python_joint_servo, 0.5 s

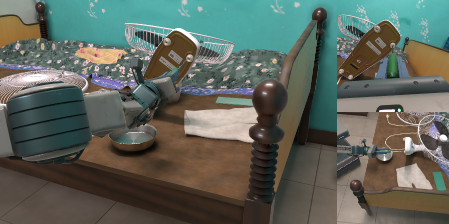R joints 34 73 72 104 -38 -33 126, 713 263 711, 71 70 9, 65 -69 32, 20. Torso joints 157. Camera 390 -649 1007, 30 87 -39, 94 -33 -2
arm.servo_j([0.599, 1.269, 1.254, 1.823, -0.666, -0.576, 2.195])
arm.gripper.move(0.020)
torso.move(0.157)

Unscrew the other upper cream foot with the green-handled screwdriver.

arm.servo_j([0.663, 1.655, 1.589, 1.796, -0.289, -0.301, 2.596])
arm.gripper.move(0.000)
torso.move(0.159)
